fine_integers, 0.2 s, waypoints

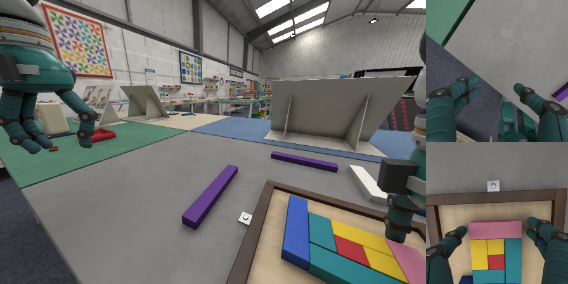R 319 -203 30, -6 -14 -99, -92 40 0, 104, tips 0 -62 145, 12 59 147, -12 60 147. L 415 317 131, 0 0 -100, 26 -96 0, 57, tips 0 38 145, 12 -36 147, -12 -37 147. Base. Camera 201 11 217, 94 11 -33, 11 -99 0
31914,-20302,2999,16519,-25163,1311,10414,0,-6157,14532,1152,5939,14671,-1152,5995,14693,41537,31703,13141,31099,4166,67,5731,0,3778,14538,1152,-3635,14662,-1152,-3691,14664,0,0,0

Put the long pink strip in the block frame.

32013,-20291,3899,16520,-25164,1311,10529,0,-6178,14527,1152,5978,14665,-1151,6035,14686,41535,31700,13142,31098,4164,68,5786,0,3764,14556,1151,-3671,14666,-1152,-3727,14668,-12,3,-3
